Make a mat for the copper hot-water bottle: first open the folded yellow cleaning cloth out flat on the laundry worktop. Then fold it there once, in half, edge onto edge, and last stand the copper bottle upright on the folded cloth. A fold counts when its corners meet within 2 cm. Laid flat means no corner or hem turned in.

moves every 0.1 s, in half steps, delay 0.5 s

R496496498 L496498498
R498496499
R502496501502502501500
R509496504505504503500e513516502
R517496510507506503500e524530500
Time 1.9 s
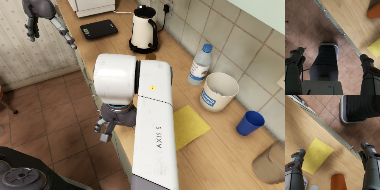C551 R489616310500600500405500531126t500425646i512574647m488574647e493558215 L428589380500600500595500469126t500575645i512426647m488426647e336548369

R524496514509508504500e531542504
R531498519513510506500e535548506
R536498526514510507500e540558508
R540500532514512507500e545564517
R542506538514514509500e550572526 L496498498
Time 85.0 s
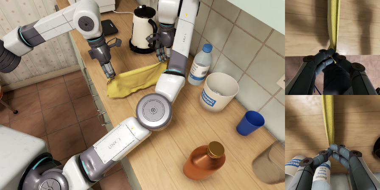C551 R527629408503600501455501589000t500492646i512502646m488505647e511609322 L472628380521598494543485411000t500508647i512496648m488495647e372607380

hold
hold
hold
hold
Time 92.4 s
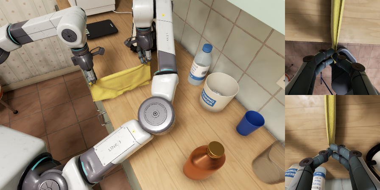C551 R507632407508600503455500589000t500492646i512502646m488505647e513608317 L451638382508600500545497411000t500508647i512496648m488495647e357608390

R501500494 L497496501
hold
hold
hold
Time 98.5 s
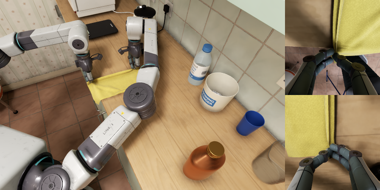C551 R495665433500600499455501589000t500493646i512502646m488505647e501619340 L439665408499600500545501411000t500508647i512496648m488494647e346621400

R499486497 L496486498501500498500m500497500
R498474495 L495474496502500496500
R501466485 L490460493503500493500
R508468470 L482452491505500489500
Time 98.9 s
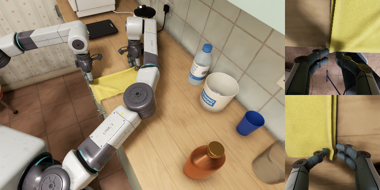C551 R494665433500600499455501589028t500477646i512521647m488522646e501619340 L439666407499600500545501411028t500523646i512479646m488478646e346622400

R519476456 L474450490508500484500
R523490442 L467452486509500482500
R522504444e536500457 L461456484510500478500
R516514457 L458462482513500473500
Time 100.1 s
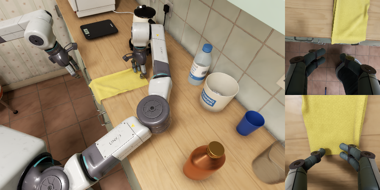C551 R501664418500600499455501589033t500474646i512524647m488525646e512618325 L426647402530594516545500411033t500526646i512476646m488476646e319618403

R497510496
R499516497
R498516499
R498510499
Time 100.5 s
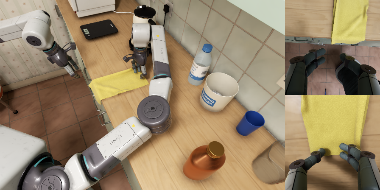C551 R501664418500600499455501589033t500474646i512524647m488525646e512618325 L427647402530594516545500411033t500526646i512476646m488476646e319618403

R496506498
R497504496
hold
hold
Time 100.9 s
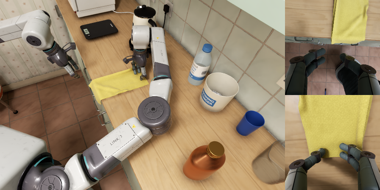C551 R501667418500600499455501589033t500474646i512524647m488525646e513619325 L427647402530594516545500411033t500526646i512476646m488476646e319618403

Rm500500501
hold
R502502501
R509502504
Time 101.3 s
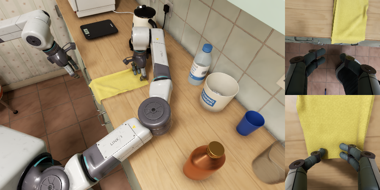C551 R501668418500600500455500589033t500475646i512524646m488524646e513620325 L426647402530594516545500411033t500526646i512476646m488476646e319618403

R518502509t500500499m500501501
R525502512
R529502514m500502501
R532502517
R533502518
R534504516t500500501i500501501m500503501
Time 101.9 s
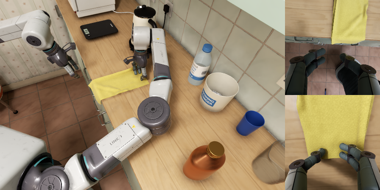C551 R502668419500600500455500589032t500475646i512524646m488523646e513620326 L426647402530594516545500411033t500526646i512476646m488476646e319618403

R532504516
R529504514
R525504512m500503501
R520504509
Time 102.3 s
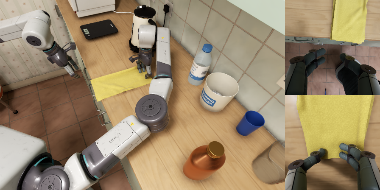C551 R510668423500600500455500589032t500475645i512524646m488523646e510620329 L426647402530594516545500411033t500526646i512476646m488476646e319618403

R512504503i500501500
hold
hold
R497496496500500500500
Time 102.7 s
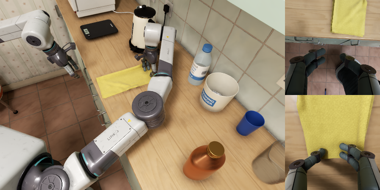C551 R516668427500600500455500589033t500475646i512524647m488524646e508621333 L426647402530594516545500411033t500526646i512476646m488476646e319618403

R496486494501498498500
R494474490499494497500m500502501
R483466470500490496500m500500501
R474464448503488493500i500499500m500499500
R467472425504486491500m500498499
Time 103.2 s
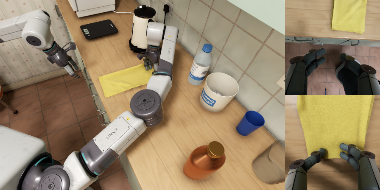C551 R517668427500600500455500589033t500475646i512525647m488525647e507621334 L426647402530594516545500411033t500526646i512476646m488476646e319618403

R463480416504486491500
R461486415502486492500
R461486415502486492500
R467488429501488494500
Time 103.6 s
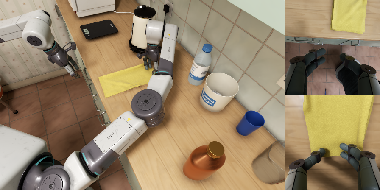C551 R516664425501600500452501587034t500475646i512525647m488527648e508619331 L427647402530594515545500411033t500526646i512476646m488476646e319618403

R477490447500492496500
R485496471499494497500
R494496490
hold
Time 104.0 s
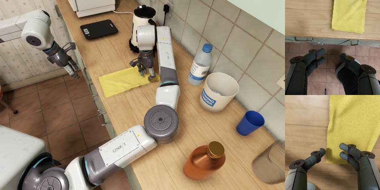C551 R508660407509600504442502581033t500475646i512524647m488524647e520618311 L427647402530594516545500411033t500526646i512476646m488476646e319618403

hold
L497496496
R497486496e497494505 L497486496e503500499
R497472496e496488505 L495474496501500498500e503492495
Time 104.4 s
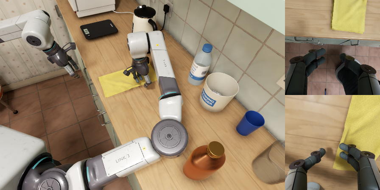C551 R505659398512599506437503578033t500475646i512524647m488524647e522618305 L426647402530594516545500411033t500526646i512476646m488476646e319618403

R495458496503500499500e493478505 L496460494e501478489
R496450494e490474506 L495450493503500499500e502468486
R495446496e489472508 L495448496e505466485
R498452499e487468509 L498452499e505466485
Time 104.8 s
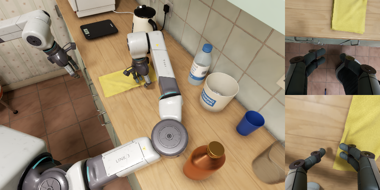C551 R505659398512599505437503578033t500475646i512524647m488524647e522618305 L427647402530594516545500411033t500526646i512476646m488476646e319618403

R498460499e488466507 L498460499e503468484
R498460499e488462503 L497460501e501464483
R496456498e486458502 L498456499e500458482
R496458498e487462505 L496460498e501462483
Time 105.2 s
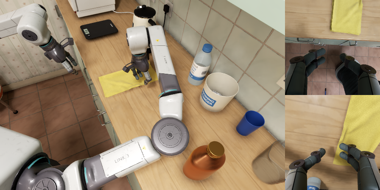C551 R505649397512599506438502578033t500475646i512524647m488524647e521612305 L426638401531594517545501411033t500526646i512476646m488476646e319611400

R498458499e487462505 L498458499e501462483
R497458501e485460504 L497458501e501460483
R496458498e485460504 L498460499e501462483
R498452499e485458504 L498454499e501458483
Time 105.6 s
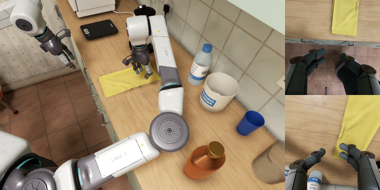C551 R505640397512599506438502578033t500475646i512524647m488524647e518604304 L426629401530594517545501411033t500526646i512476646m488476646e319602396

R498460499e487462505 L496460498e503462484
R497460501e486464507 L496460500e503462484
R497458501e484460506 L497458501e503460484
R498456499e484458506 L498456499e505458485
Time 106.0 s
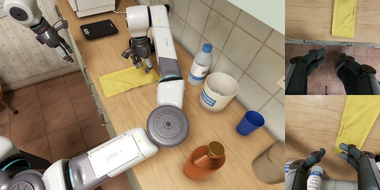C551 R504632397512599506438503578033t500475646i512524647m488524647e516595304 L426621401530594517545501411033t500526646i512476646m488476646e319593392

R496460498e486464507 L498460499e504464487
R496466498e485470508 L497464501498500499500e505468489
R497466501e485470508 L496466503e503468488
R499472502500500500500e486470507 L497474501e503470488
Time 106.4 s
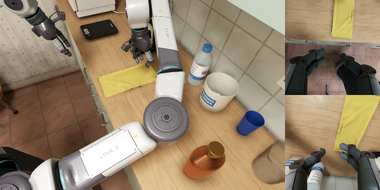C551 R505623398512599506438502578033t500475646i512524647m488524647e513587304 L426612402530594517545501411033t500526646i512476646m488476646e319584389

L498484499
L498496499500500500500
R498502499498500499500 L497502501499500502500
hold
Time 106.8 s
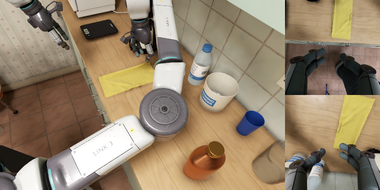C551 R505616398512599506438503578033t500475646i512524647m488524647e511580304 L426604402531594516545500411033t500526646i512476646m488476646e319576386

hold
hold
R506490474t500496500i500504500m500504500
R518492453t500490500i500510500m500509500
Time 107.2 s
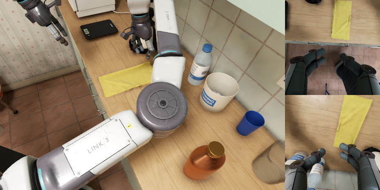C551 R505614398511599506437503578033t500475646i512524647m488524647e510578304 L426603402530594516545500411033t500526646i512476646m488476646e319575385

R530492432t500486500i500515500m500514500
R537494418500498500500t500487500i500513500m500513500
R544492408
R545492402500498500500
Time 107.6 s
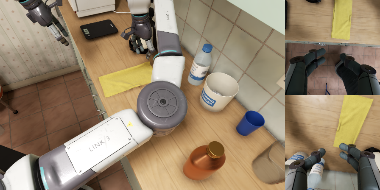C551 R505614398512599505437503578033t500474646i512524647m488525647e511578303 L427602402530594515545500411033t500526646i512476646m488476646e319574385

R547492398
R546492395500498500500
R546492400500498500500
R547492398
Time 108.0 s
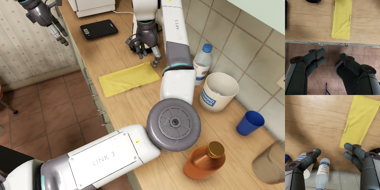C551 R511613386512599506437503578058t500462646i512537647m488537647e516579292 L427602402530594515545500411033t500526646i512476646m488476646e319574385

R549494397500498500500
R548494399
R551494398
R550496400
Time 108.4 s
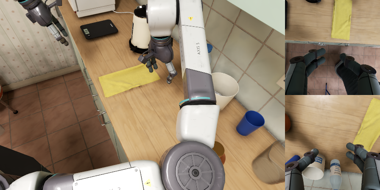C551 R521613365512599506436503577066t500458646i512540647m488541647e522582271 L427602402530594515545500411033t500526646i512476646m488476646e319574385

R552496401
R551496402
R552496401
R549496402
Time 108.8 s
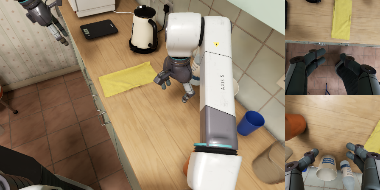C551 R533612341512599507435502576066t500458646i512540647m488541647e521585246 L427602402530594515545500411033t500526646i512476646m488476646e319574385

R543494414
R535494428
R524496449e489510477
R517498464
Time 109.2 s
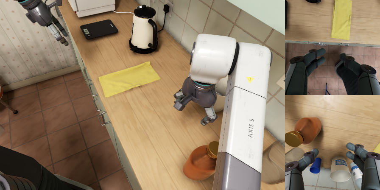C551 R543612324512599507435502576066t500458646i512540647m488541647e518587233 L427602402530594515545500411033t500526646i512476646m488476646e319574385

R509496482
hold
hold
hold
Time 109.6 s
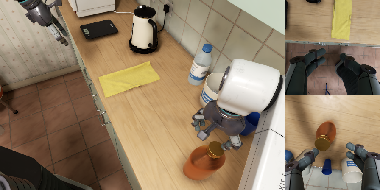C551 R553612304512599507435502576066t500458646i512540647m488541647e512589219 L427602402530594516545500411033t500526646i512476646m488476646e319574385

R496496498
hold
R497502496t500505500i500496500m500496500
R501510498497500501500t500507499i500495499m500495499
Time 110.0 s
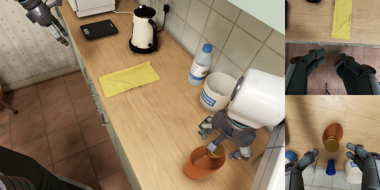C551 R555612301512599507435502576066t500458646i512540647m488541647e511590218 L427602402530594515545500411033t500526646i512476646m488476646e319574385

R503520499496500503500t500502500i500498500m500498500
R503526499496500505500t500504500i500496500m500496500
R501528498497500505500t500499500i500499500m500499500
R501526498497500505500
R499522497497500505500t500499500i500501500
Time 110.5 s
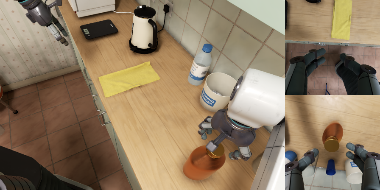C551 R555613301512599507435503576062t500460646i512539647m488539647e511590218 L427602402530594516545500411033t500526646i512476646m488476646e319574385

R498516499497500505500
R498508499
hold
hold
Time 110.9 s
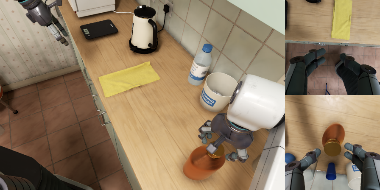C551 R556619301508600504435502576056t500463646i512536647m488536646e511589218 L427602402530594515545500411033t500526646i512476646m488476646e319574385

R496496498
hold
Rt500505500i500495500m500495500
hold
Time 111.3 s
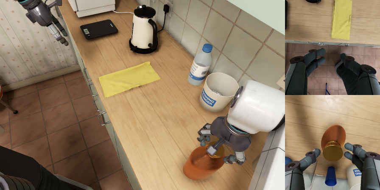C551 R557622301505600502435502576057t500462646i512536647m488536646e512589219 L427602402530594516545500411033t500526646i512476646m488476646e319574385

Rt500505500i500495500m500495500
R496496498t500505500i500495500m500495500
Rt500505500i500495500m500495500
Rt500505500i500495500m500495500
Rt500505500i500495500m500500501
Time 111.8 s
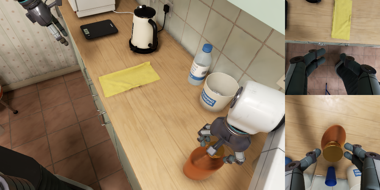C551 R556622301505600502435502576050t500466646i512533647m488533646e511589219 L427602402530594516545500411033t500526646i512476646m488476646e319574385

Rt500500499i500495500m500501500
Rt500505499i500497499m500496499
Rt500514496i500490497m500488497
Rt500520494i500487496m500485496
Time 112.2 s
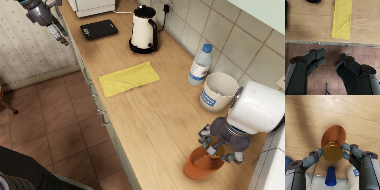C551 R556622301505600502435502576041t500471646i512528647m488529647e511589219 L427602402530594516545500411033t500526646i512476646m488476646e319574385

hold
Ri500487496m500486496
hold
Ri500486496m500485496
hold
Rt500519493
R496490498t500520493i500485496m500484496
R496482500t500521493
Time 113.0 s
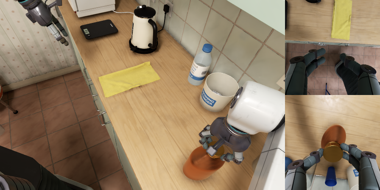C551 R556623301505600502435502576037t500473645i512525646m488528646e511589219 L427602402530594516545500411033t500526646i512476646m488476646e319574385

R492472503t500522492i500484495m500482495
R485464508t500523492i500482495m500481495
R474464521t500525491i500481494m500480494
R462472537
R451482552
R441488563
R438490570
